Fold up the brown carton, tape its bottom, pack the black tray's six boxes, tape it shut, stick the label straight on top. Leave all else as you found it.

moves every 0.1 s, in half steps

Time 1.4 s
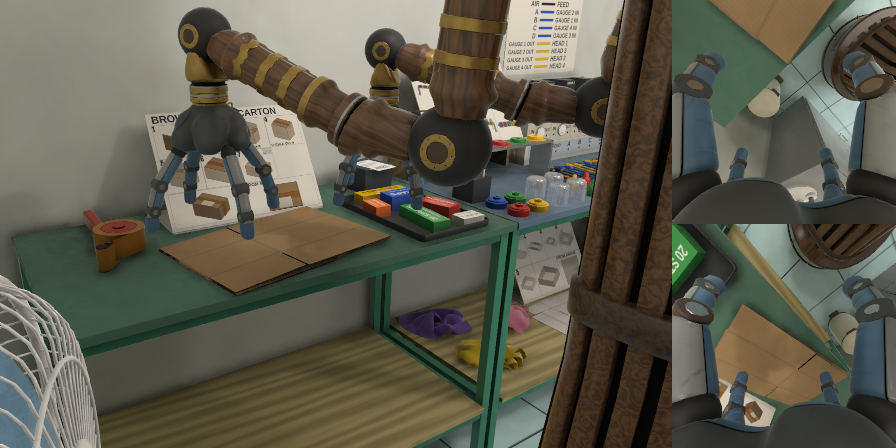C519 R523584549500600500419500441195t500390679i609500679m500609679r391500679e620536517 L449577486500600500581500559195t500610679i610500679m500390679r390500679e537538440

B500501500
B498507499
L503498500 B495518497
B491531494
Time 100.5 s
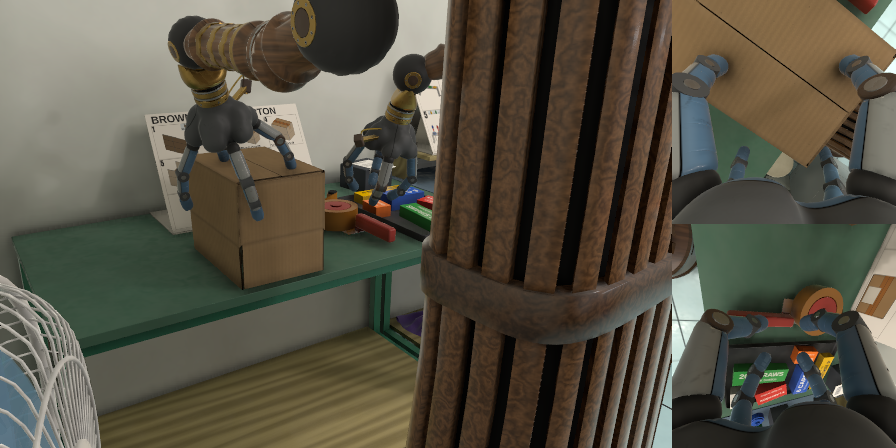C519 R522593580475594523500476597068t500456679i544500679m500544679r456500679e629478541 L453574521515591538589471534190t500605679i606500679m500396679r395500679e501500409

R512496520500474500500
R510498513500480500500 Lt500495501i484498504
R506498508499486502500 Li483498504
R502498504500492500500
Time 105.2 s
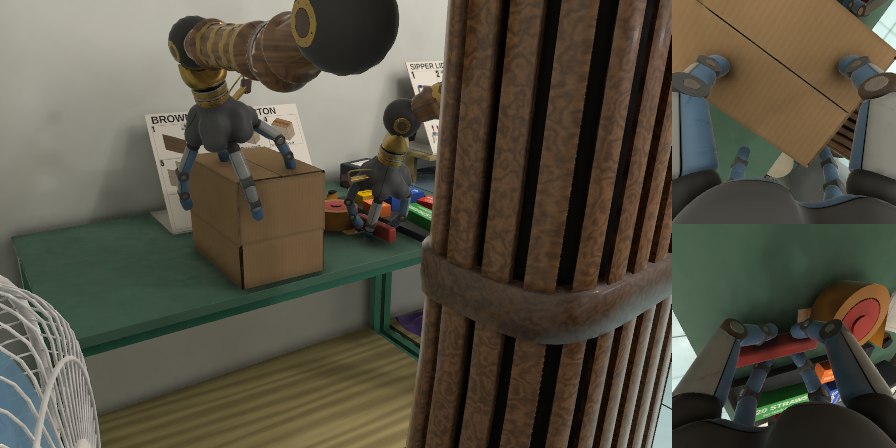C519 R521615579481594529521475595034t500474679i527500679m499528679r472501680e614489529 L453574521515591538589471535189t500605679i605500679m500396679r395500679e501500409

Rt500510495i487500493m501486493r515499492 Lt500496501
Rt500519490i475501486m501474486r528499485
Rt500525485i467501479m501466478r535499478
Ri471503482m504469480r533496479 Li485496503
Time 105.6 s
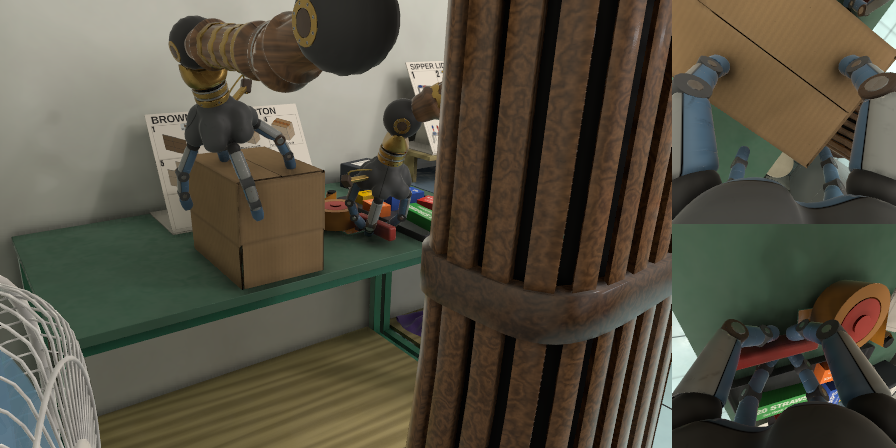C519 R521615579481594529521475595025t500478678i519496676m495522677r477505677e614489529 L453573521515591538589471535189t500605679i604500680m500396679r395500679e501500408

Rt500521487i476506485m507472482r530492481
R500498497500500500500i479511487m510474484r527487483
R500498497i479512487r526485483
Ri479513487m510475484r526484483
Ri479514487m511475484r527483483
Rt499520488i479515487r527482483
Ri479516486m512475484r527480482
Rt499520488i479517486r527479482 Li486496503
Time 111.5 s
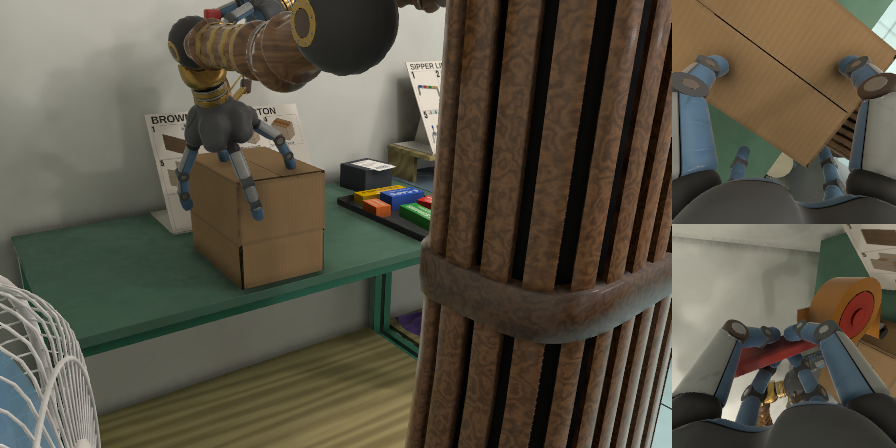C519 R432517583423545455563564457022t500479676i518495676m496521676r481508676e573478556 L453574521515591538589471535189t500605679i605500678m500396679r395500679e501500408

R501564493497506503500t496521487
R511538483t496521486
R518516471500504500500t496521486
R517502476491508495500t496521486
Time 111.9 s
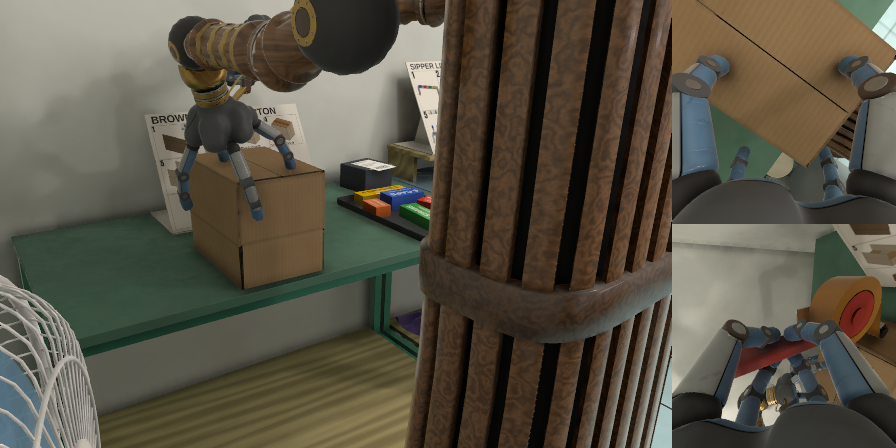C519 R434527580421543457561564453022t500479676i518495676m496521676r481508676e574482551 L453574521515591538589471535189t500605679i605500679m500396679r395500679e502500408

R513498485479514491500t496521486
R511498493467516486500t496521487
R508500496461518484500t496520487i475523482r524474483
R505500497460520483500t496520487i474524481r522473484e500498503
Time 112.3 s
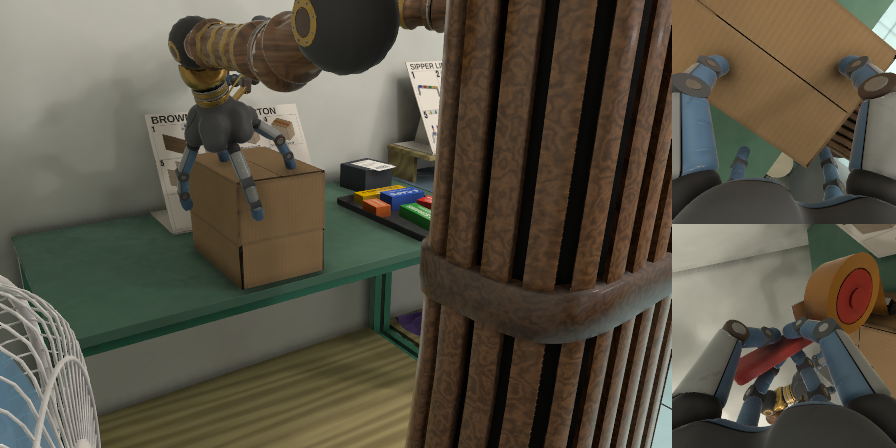C519 R436527579420541457559546434020t500481676i520490676m503521676r485512674e576484547 L453574521515591538589471535189t500605679i605500679m500396679r395500679e502500408

R504496495460518483500t496520487i473526481m512473481r520472485 Li488495503
R495486496472512490500t496520487m508473482r518471487e514476543
R495488493484506495500t496519488m505474483r516470488e529452578
R510502498488504493500t497519488e536440586
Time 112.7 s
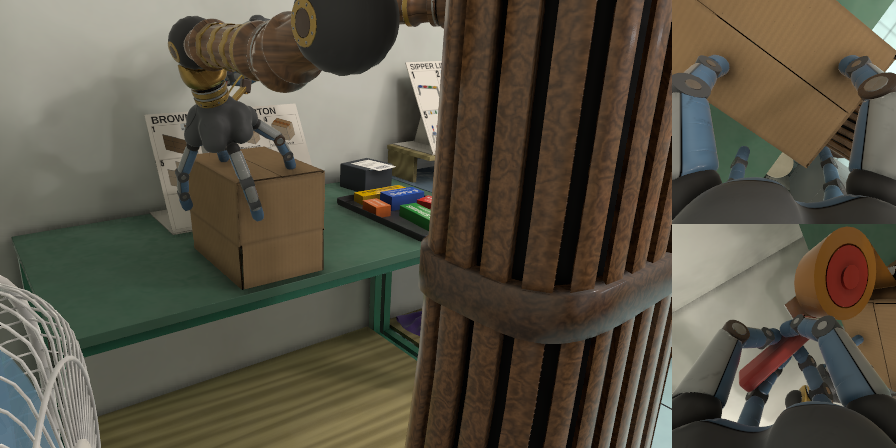C519 R435526578418539457555527421018t500481675i520486675m508519675r489515672e580479555 L453574521515591538589471535189t500605679i605500679m500396679r395500679e502500408

R514506499489504494500t497519488m503475483e525442574
R510502498489504494500t497520488i473531482m502476484r514469489e513446563 Lt500497501
R508496496489502494500t497520487m500476484e505452553 Lt500497500
R508488494492500494500t497520487m499476484e505464538
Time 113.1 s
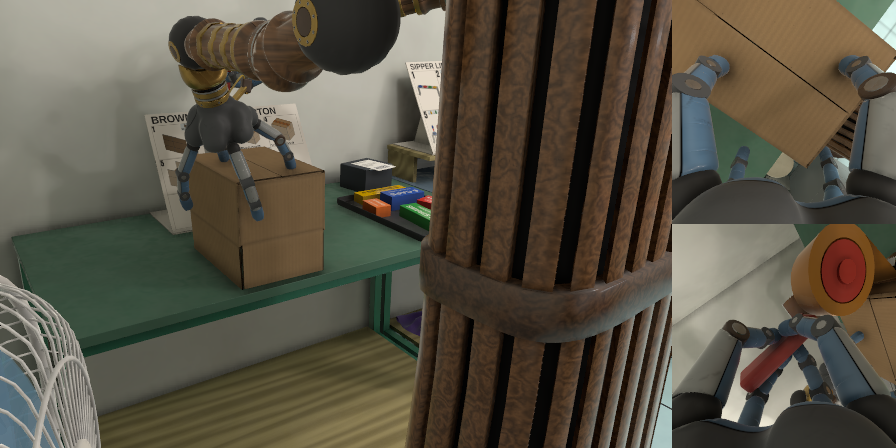C519 R437527579418539458552522417017t500481675i519484674m509518674r490515671e586469568 L453574521515591538589471535189t500605679i604500679m500396679r395500679e502500408

R507478488495500496500t498520487r513469490e507470529
R507470485t498520487m498476484e509466533
R511466480498498499500t498520487m497476484e513466531
R516468471504498501500t498520487m496476484 Lt500496502
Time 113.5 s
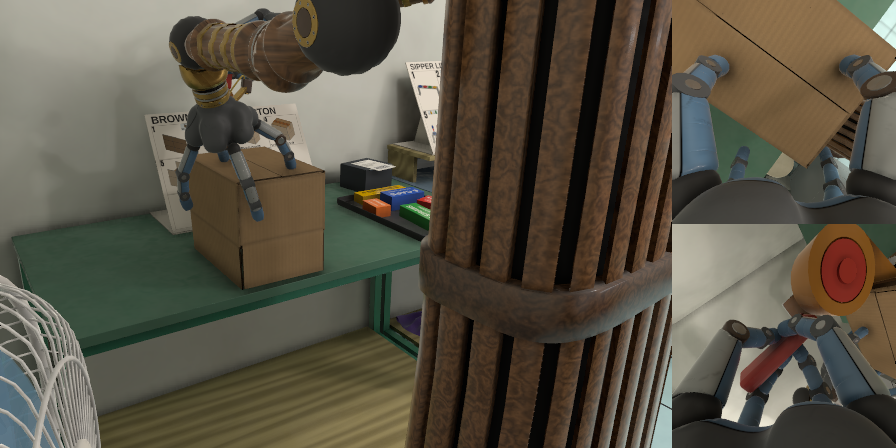C519 R438522578417539460551524417017t500481675i518483674m509518674r490514671e591463573 L453574521514591538589471535190t500605678i605500679m500396679r395500679e502500408

R522474464509496505500t498520487
R527480455514496509500t499520487m495476484
R529486449520496511500t499520487 Li489495502
R530492447521496512500
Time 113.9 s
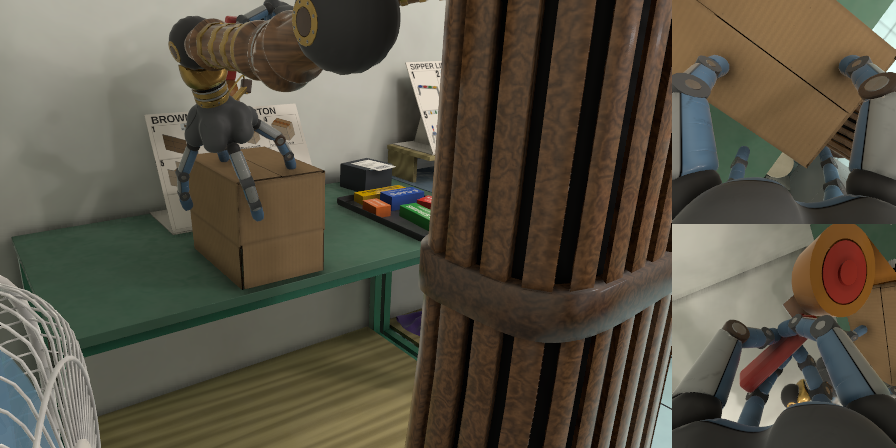C519 R443517570414537465549542424017t500481675i518484674m508518674r489514672e602464570 L453574521515591538589471535190t500605679i605500679m500396679r395500679e502499408

R530496447521496512500t499521487m494475484
R530496447523496513500e541518472
R529496449521496512500e538514472
R529496449518496510500t500521486m493475483e536510475 Li488496503
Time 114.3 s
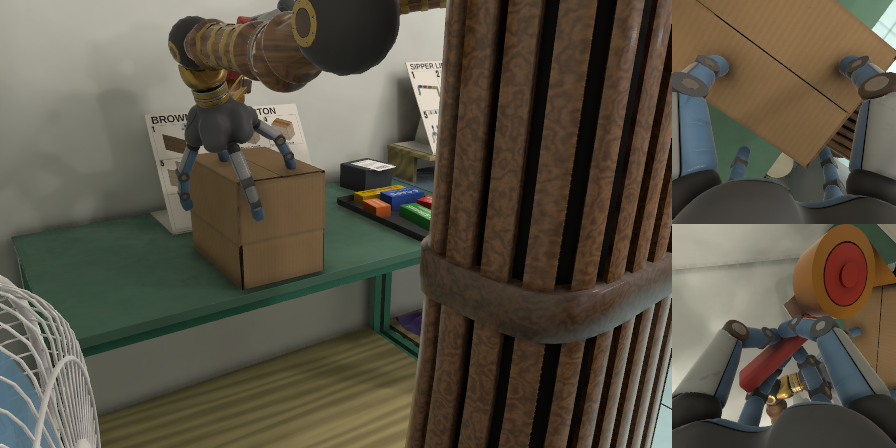C519 R449516560410533471544562435017t500481675i518485674m507518675r489514672e612469563 L453574521515591538589471535189t500605679i605500678m500396679r395500679e502500408

R528496453513496506500e531506481
R522498464507496504500e522502489 Li488496504
R513498475i476531483m493474482e511498496
R506498487498498499500
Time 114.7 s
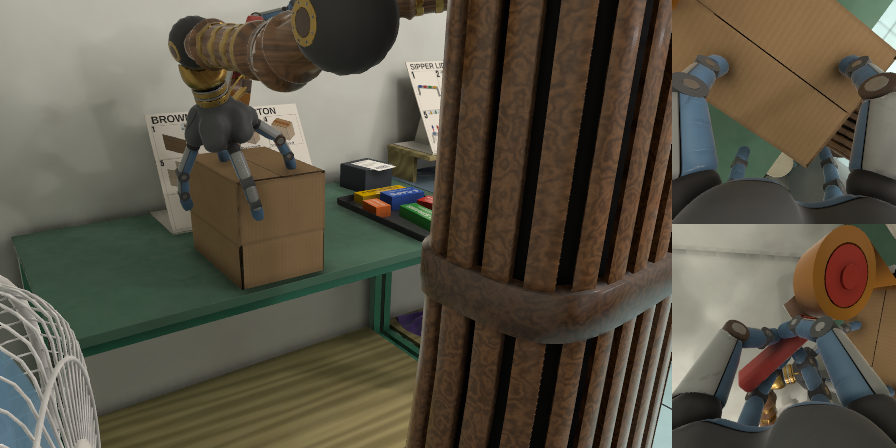C519 R454515553409532472542569441017t500481675i517485674m505518675r488514672e618469559 L453574521515591538589471535189t500605679i605500679m500396679r395500679e501500408

hold
Ri477531484r517470488
hold
R498502499 B499500500
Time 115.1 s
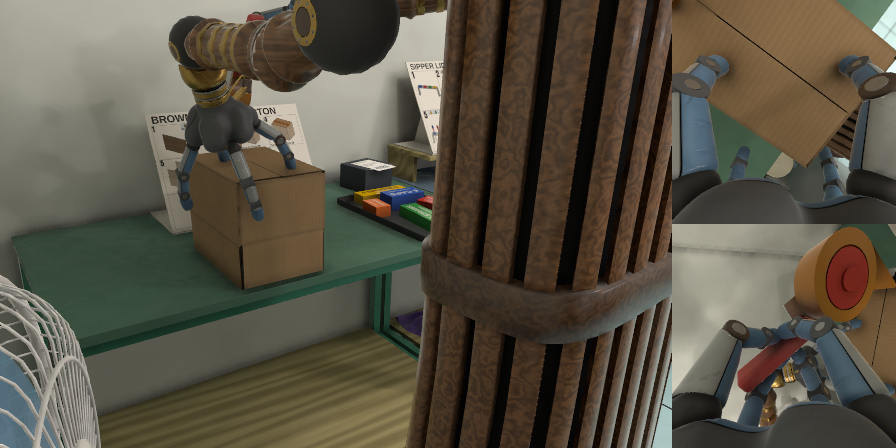C519 R454515552409532472542569442017t500481675i516485673m504518675r487514673e619469559 L453574521515591538589471535189t500605679i605500679m500396679r395500679e501499408

R496502502t501521486m493474482 L498512499 B498501500
R493502505 L496512502 B496501500
R491502508 L493512505 B493501500
R490502512t501521486i479531485m493473481r518470487 L492510509 B491501500
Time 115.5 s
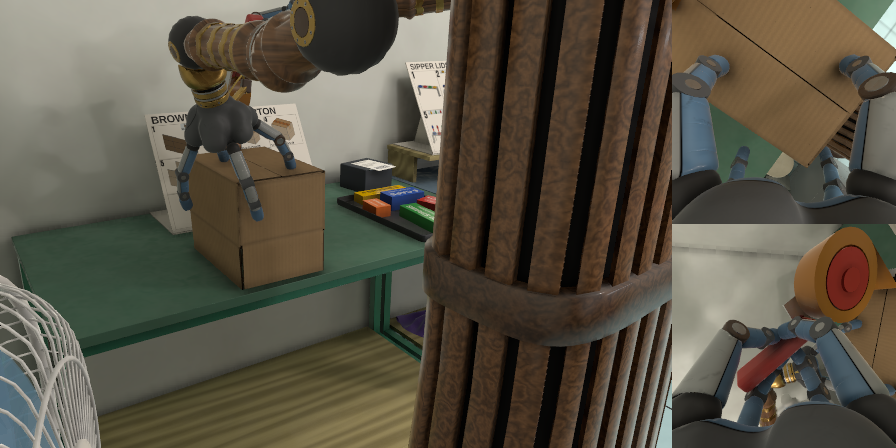C519 R454515552410532472543569442017t500481675i516485673m503518675r486514673e618469558 L453574521515591538589471534190t500605679i605500679m500396679r395500679e501500408

R487500515 L490510512 B489501500
R485500519 L487512515 B487501500
R484502520t501521486 L486512517 B486501500
R484502520t501521485 L486512517 B486501500
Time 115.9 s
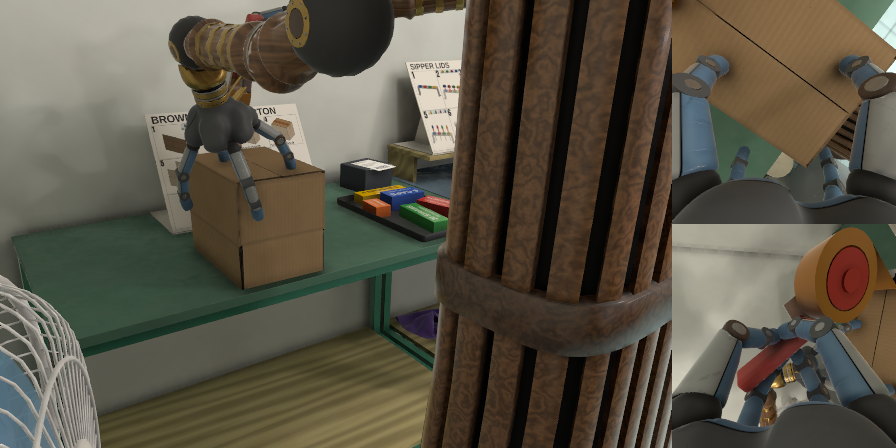C519 R454515552410532472543569442017t500481675i516486673m502518675r486514673e618470554 L453574521515591538589471535190t500605679i605500679m500396679r395500679e500500407

R482502522t501521485 L485512519 B486501500
R482502522t501521486m493473481 L485510519 B485501500
R484502520t501521486 L486512517 B486501500
R486502517t501521486i479531486 L487512515 B487501500
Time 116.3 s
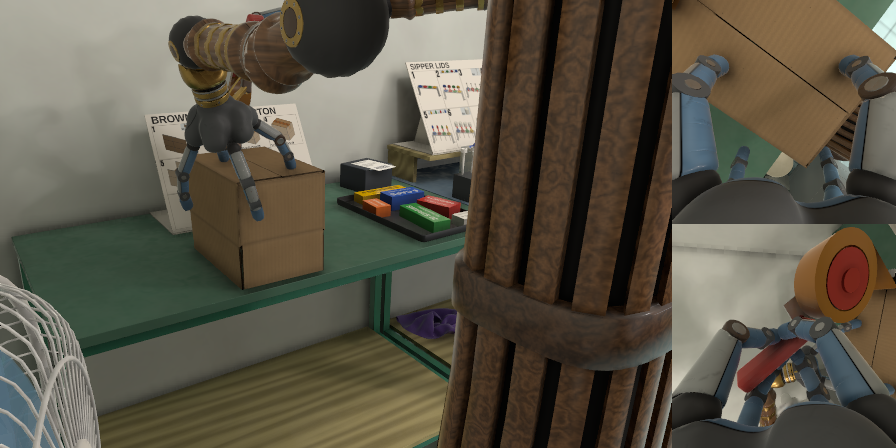C519 R454515552410532472543569442017t500482675i516486673m501518675r486514673e617471549 L453574521515591538589471535190t500605679i605500679m500396679r395500679e499500406

R486502517t501521486 L490512512 B488501500
R487502515t502521486 L492512509 B490501500
R491502511t502521486 L495510506 B493501500
R492502506t502521486 L497512503 B495501500
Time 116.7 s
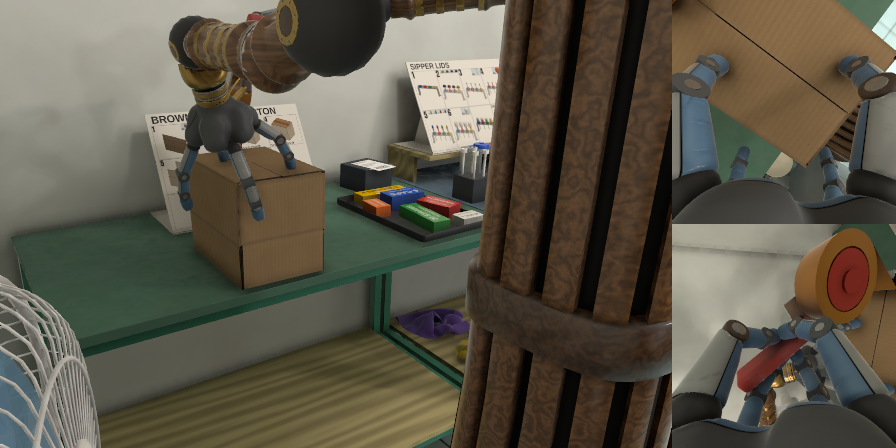C519 R455515552410532472543569442017t500482675i515486673m501518675r486514673e617471546 L453574521515591538589471535189t500605679i605500679m500396679r395500679e498500406

Rt502521486 L498512499 B497501500
R498502499t502521486m493473480 Li487496503
Rt502521486i480531486
Rt502521486
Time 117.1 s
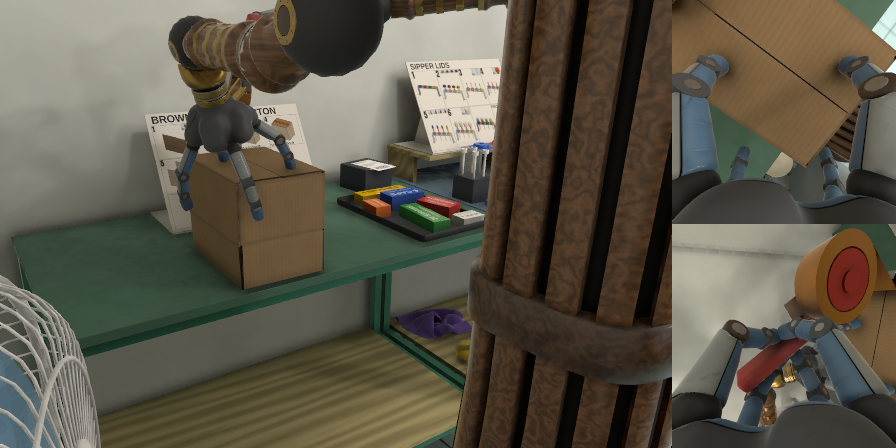C519 R454515552409532472542569442017t500482675i515486673m501518675r485514673e617471546 L453574521515591538589471535189t500605679i605500679m500396679r395500679e497500405

Rt502521486
Rt502521486
Rt502521486
Rt502521486
Rt502521486
Rt502521486m493472480
Rt502521486 Li487496503
R500498497500500500500t502521486e496508492 L500500497500500500500
Rt502521486e493524474
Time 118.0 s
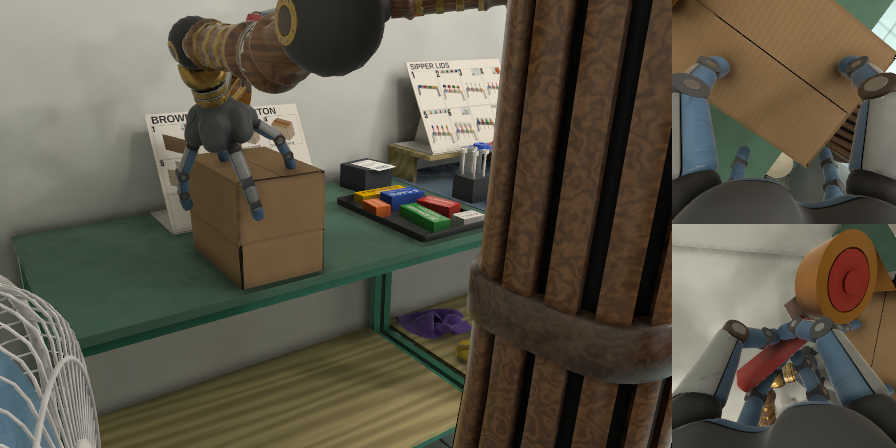C519 R454515552409532472542570443017t500482675i515486673m500518675r485514673e617472545 L453573521515591540589470534188t500604679i602499679m500396679r395500679e498500405

R499498494498500499500t502521486m494472479e489534460
Rt502521486e485536455 L501502496t500499500i492498502
Rt502521486e481536454 Li493498502
Rt502521486e478536451 Lt500500499i494499502
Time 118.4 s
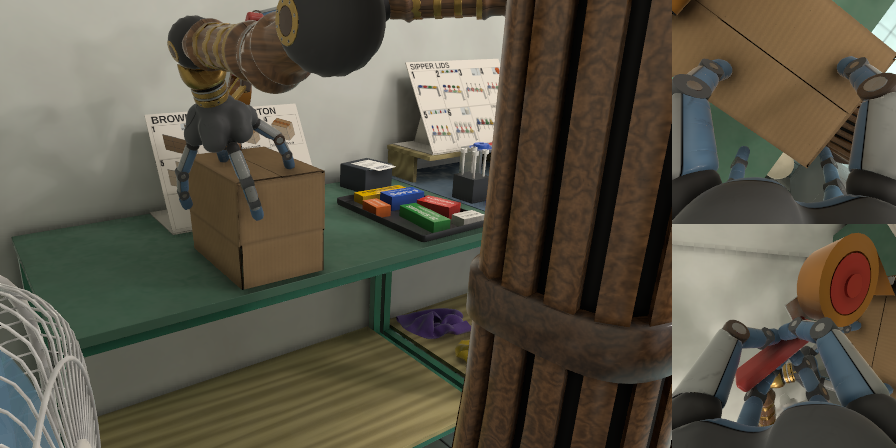C519 R454515552409532472542571443017t500482675i515487673m499518675r484513674e615480534 L453573521515591539589471534187t500603679i600498680m500396679r395500679e498500405

Rt502521486e475534451 Li495499502
Rt502521486i481529487e472532452 Lt500501500i496499501
Rt502521486e471530453 Li497499501
Rt502521486e468528453 Lt500502500
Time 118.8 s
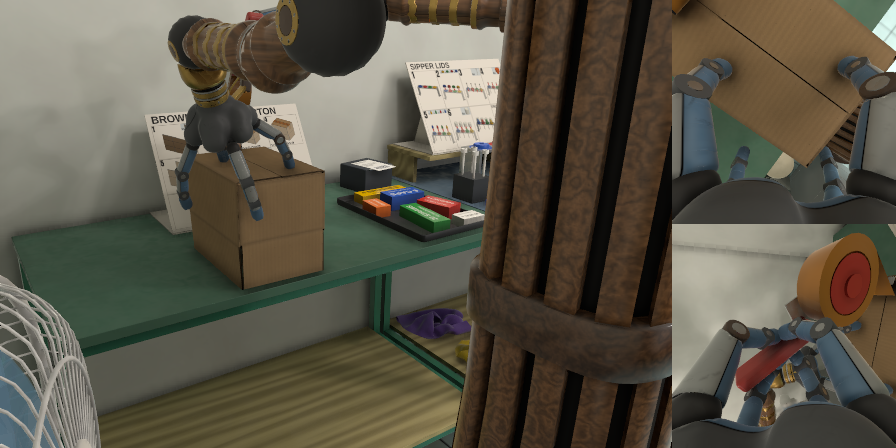C519 R454515552409532472542571443017t500482675i515487673m499518675r484513674e610488522 L453573521514591539589471535188t500604679i601499680m500396679r395500679e498500405

Rt502521486e465526454 Li498500501
Rt502521486e466522457 Li499500500
Rt502520486e466520459
R500500497t502520486e464516462 Li499499500
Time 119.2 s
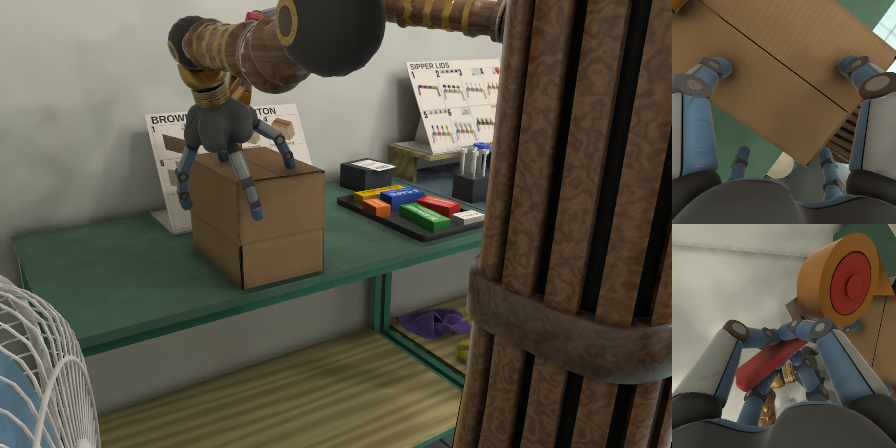C519 R454515552409531472542570443017t500482675i515487673m499518675r484513674e603493511 L453573521514591539589471535190t500605679i602500680m500396679r395500679e498500405

Rt502520486m496471478e465512467 Li500499500
Rt502520487e469510472
Rt502520487e472508477 Li501499500
Rt502520487e474506481
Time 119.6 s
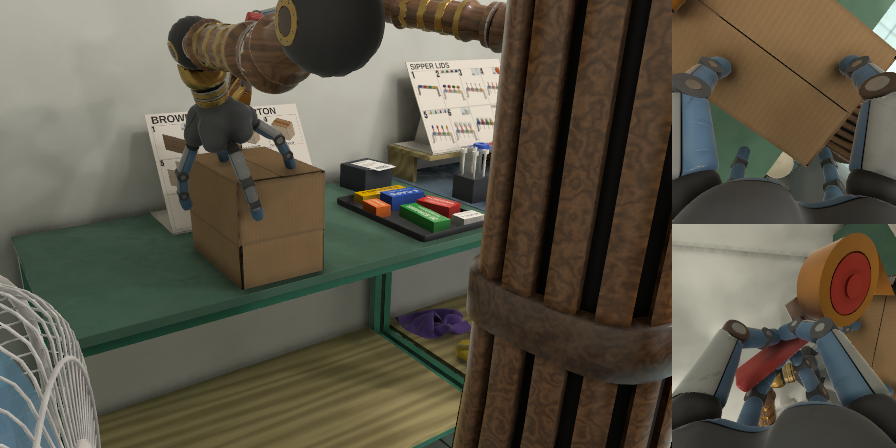C519 R454515552409532472542570443017t500482675i515487673m499518675r484513674e597496502 L453573521515591539589471535190t500605679i602500679m500396679r395500679e498500405

Rt502520487e477504484 Li501499500
Rt502520487e479502488 Li501499500
Rt502520487e482502490 Li501499500
Rt501520487e484502495 Li501499500
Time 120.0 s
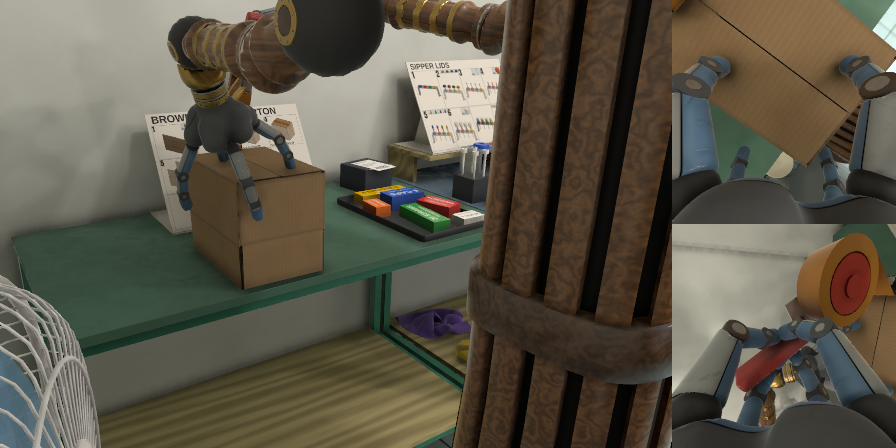C519 R454515552409532472542570443017t500482675i515487673m499518675r484513674e592498497 L453573521515591539589471535190t500605679i604500679m500396679r395500679e498500405

Rt501520486e485500496 Li501499500
R498500499t501520486e487500497
Rt501520486e492500501
Rt501520486 Lt500499501
